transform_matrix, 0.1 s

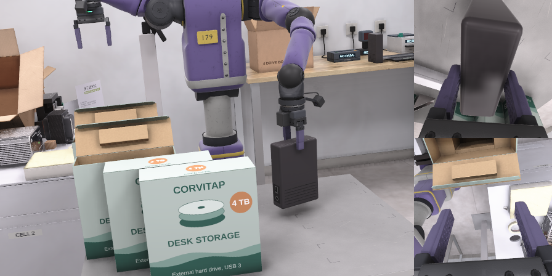R 258 -356 494, 0 0 -100, 0 -100 0, 68. L 425 140 197, -1 0 -100, 94 33 -1, 46. Camera 1716 -223 580, -96 10 -26, 12 99 -8
right matrix: 1.000 -0.001 -0.003 0.258 -0.001 -1.000 0.002 -0.356 -0.003 -0.002 -1.000 0.494; gripper: 0.068
left matrix: -0.329 0.944 -0.008 0.425 0.944 0.329 0.004 0.140 0.007 -0.006 -1.000 0.197; gripper: 0.046

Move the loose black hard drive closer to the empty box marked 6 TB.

right matrix: 1.000 0.000 -0.001 0.257 0.000 -1.000 0.001 -0.356 -0.001 -0.001 -1.000 0.494
left matrix: -0.329 0.944 -0.008 0.423 0.944 0.329 0.004 0.140 0.006 -0.007 -1.000 0.200; gripper: 0.036
